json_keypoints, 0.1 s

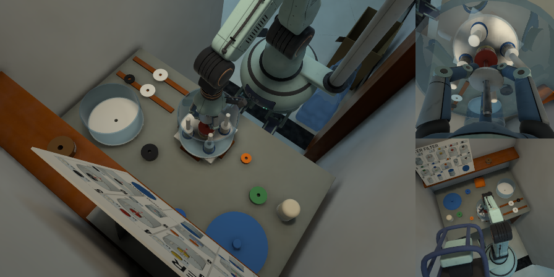R 344 -40 118, 0 0 -100, 100 2 0, 18, tips 0 -20 143, 12 8 140, -12 10 141. Base. Camera 713 192 916, -36 -22 -91, -62 79 6
{"arm": {"points": [343.6, -40.3, 238.0, 324.5, -40.7, 118.0, 362.5, -40.1, 118.0], "thumb": [0.0, -20.2, 142.5], "index": [12.3, 8.5, 140.3], "middle": [-11.9, 10.2, 141.1]}, "base": [0.0, 0.0, 0.000]}

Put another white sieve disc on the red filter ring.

{"arm": {"points": [345.3, -39.9, 237.6, 309.5, -40.6, 117.6, 381.2, -39.4, 117.7], "thumb": [0.0, -35.2, 145.7], "index": [32.5, 18.9, 146.1], "middle": [-31.1, 18.0, 145.9]}, "base": [0.0, -0.2, 0.000]}
